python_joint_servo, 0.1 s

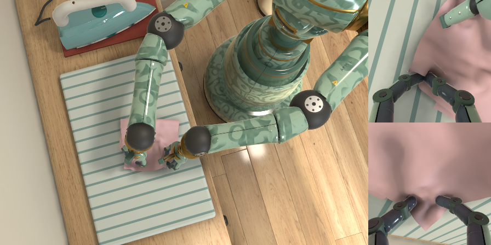R joints 92 27 -86 50 74 -70 -57, 610 -207 31, 34 -5 -94, 14 99 0, 18, tips 0 -18 95, 0 11 94. L joints 99 -8 -100 44 89 -55 109, 566 -129 53, 40 -30 -87, -59 -81 1, 0, tips 0 0 95, 0 -10 95. Torso joints 266. Camera 584 -70 970, -14 -7 -99, -49 87 0
right.servo_j([1.612, 0.478, -1.498, 0.875, 1.296, -1.230, -1.003])
right.gripper.move(0.018)
right.move_thumb(0.000, -0.018, 0.095)
right.move_index(0.000, 0.011, 0.094)
left.servo_j([1.722, -0.144, -1.738, 0.768, 1.546, -0.956, 1.907])
left.gripper.move(0.000)
left.move_thumb(0.000, 0.000, 0.095)
left.move_index(0.000, -0.010, 0.095)
torso.move(0.266)

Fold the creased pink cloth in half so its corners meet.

right.servo_j([1.605, 0.475, -1.497, 0.871, 1.299, -1.224, -1.005])
right.gripper.move(0.007)
right.move_thumb(0.000, -0.013, 0.095)
right.move_index(0.000, 0.010, 0.095)
left.move_thumb(0.000, -0.005, 0.092)
left.move_index(0.000, -0.004, 0.093)
